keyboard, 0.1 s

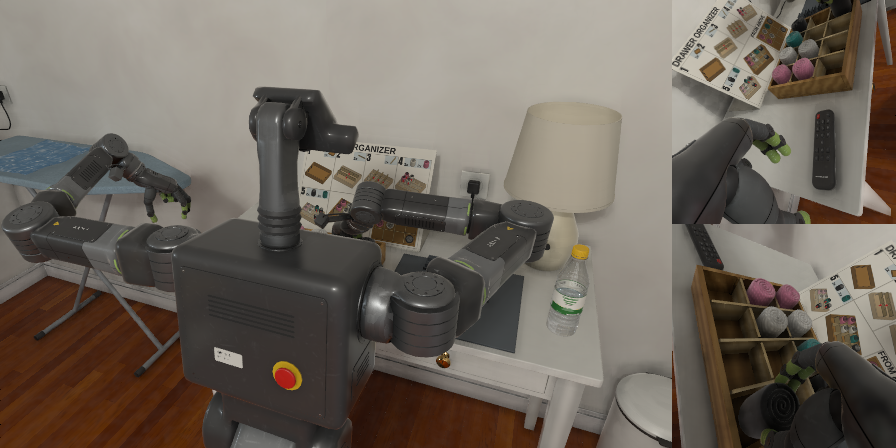R 1 625 959, 0 100 0, -38 0 92, 45, tips 15 15 124, 24 75 125, 6 75 125, -10 43 56, -22 42 51. L -475 572 1117, 0 100 0, -95 0 -30, 61, tips 15 -9 125, 24 -85 126, 6 -85 126, -10 -40 66, -21 -39 60. Camera 738, -2 48 88, 100 4 0

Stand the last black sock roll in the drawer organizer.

R> f6 x15
